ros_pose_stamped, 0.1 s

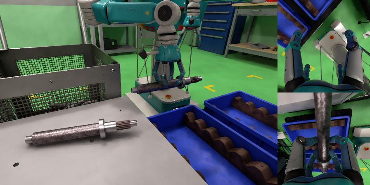R 527 -338 531, 12 3 -99, -61 79 -5, 38, tips 0 -26 122, 25 0 122, 0 25 122, -26 0 122. L 287 -42 610, 0 0 -100, 0 -100 0, 126, tips 0 73 123, 73 0 123, 0 -73 123, -73 0 123. Camera 936 -657 745, -80 40 -45, 44 90 1
right_pose: {position: {x: 0.5274, y: -0.3377, z: 0.5312}, orientation: {x: -0.323, y: 0.944, z: -0.004, w: 0.062}}
right_gripper: {position: 0.0376}
right_thumb: {thumb_x: 0.0000, thumb_y: -0.0259, thumb_z: 0.1217}
right_index: {index_x: 0.0246, index_y: 0.0000, index_z: 0.1219}
right_middle: {middle_x: 0.0000, middle_y: 0.0251, middle_z: 0.1221}
right_ring: {ring_x: -0.0257, ring_y: 0.0000, ring_z: 0.1223}
left_pose: {position: {x: 0.2873, y: -0.0424, z: 0.6098}, orientation: {x: 1.000, y: 0.000, z: -0.001, w: 0.001}}
left_gripper: {position: 0.1261}
left_thumb: {thumb_x: 0.0000, thumb_y: 0.0727, thumb_z: 0.1231}
left_index: {index_x: 0.0728, index_y: 0.0000, index_z: 0.1231}
left_middle: {middle_x: 0.0000, middle_y: -0.0728, middle_z: 0.1231}
left_ring: {ring_x: -0.0728, ring_y: 0.0000, ring_z: 0.1231}

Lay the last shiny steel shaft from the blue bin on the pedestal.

right_pose: {position: {x: 0.5237, y: -0.3896, z: 0.5372}, orientation: {x: -0.308, y: 0.950, z: 0.004, w: 0.052}}
right_gripper: {position: 0.0228}
right_thumb: {thumb_x: 0.0000, thumb_y: 0.0039, thumb_z: 0.1037}
right_index: {index_x: -0.0154, index_y: 0.0020, index_z: 0.0919}
right_middle: {middle_x: 0.0000, middle_y: -0.0158, middle_z: 0.0916}
right_ring: {ring_x: 0.0153, ring_y: 0.0020, ring_z: 0.0913}
left_pose: {position: {x: 0.2869, y: -0.0421, z: 0.6101}, orientation: {x: 1.000, y: 0.000, z: 0.000, w: 0.001}}
